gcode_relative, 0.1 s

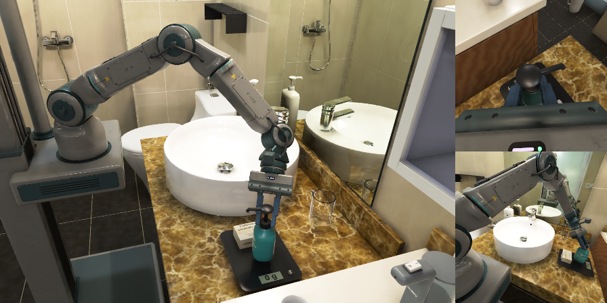R 503 -442 153, -36 -61 -71, -86 51 -1, 28. Camera 210 -1033 730, 26 82 -50, 95 -30 1

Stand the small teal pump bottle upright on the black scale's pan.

G91 G1 X0.0 Y0.0 Z-5.7 A0.0 B0.0 C0.0 S0.0
